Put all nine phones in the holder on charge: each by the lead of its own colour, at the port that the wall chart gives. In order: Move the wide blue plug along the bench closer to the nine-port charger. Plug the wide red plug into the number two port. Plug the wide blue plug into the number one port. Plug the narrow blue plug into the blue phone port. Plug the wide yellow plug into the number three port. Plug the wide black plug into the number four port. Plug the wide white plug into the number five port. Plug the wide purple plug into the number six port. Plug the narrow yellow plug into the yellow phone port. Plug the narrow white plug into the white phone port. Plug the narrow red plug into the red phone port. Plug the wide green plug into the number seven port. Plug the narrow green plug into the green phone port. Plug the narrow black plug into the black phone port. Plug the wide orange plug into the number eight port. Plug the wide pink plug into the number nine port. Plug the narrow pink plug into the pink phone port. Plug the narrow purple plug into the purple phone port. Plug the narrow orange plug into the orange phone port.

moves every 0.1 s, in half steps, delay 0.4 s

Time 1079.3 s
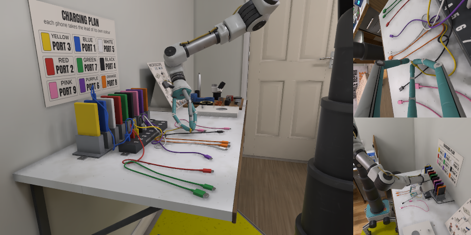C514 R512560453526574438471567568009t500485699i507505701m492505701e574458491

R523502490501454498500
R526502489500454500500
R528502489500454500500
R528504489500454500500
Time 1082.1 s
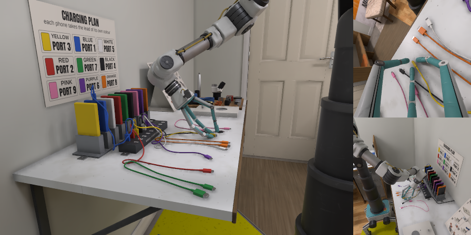C514 R532564450566574489427567512023t500485699i517510700m483510700e561462481

R502482501
R503480502
hold
hold
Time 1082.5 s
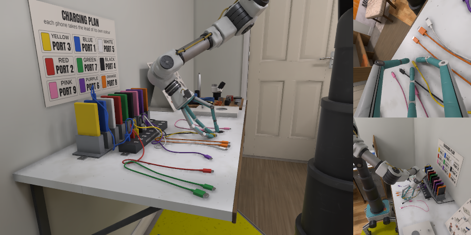C514 R532563450566574489427567512023t500485699i517510700m483510700e561462482

R503500500
hold
hold
Rt500507500
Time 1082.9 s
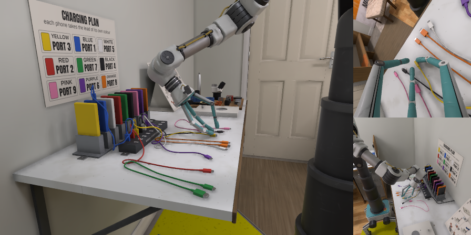C514 R532561450566574489427567512023t500485699i517510700m483510700e561461483

hold
Rt500507500
Rt500506500
hold
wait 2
